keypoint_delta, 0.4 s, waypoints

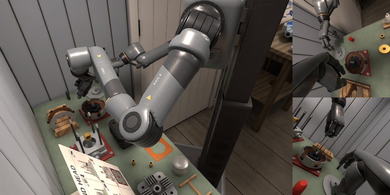R -222 654 876, -45 87 -20, -79 -50 -35, 64, tips 17 6 124, 27 86 125, 6 87 125, -13 40 67. L -285 587 691, -42 89 -18, -18 -28 -94, 10, tips 16 -34 123, 25 -60 124, 6 -60 124, -13 -40 67. Base. Camera 743, -1 66 75, 100 2 0

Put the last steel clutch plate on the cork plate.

R500500500504502502496498499t500499500i500500500r500501499 L442481462551528538533511532t500500500i500500500m500500500r500500500 B500500500
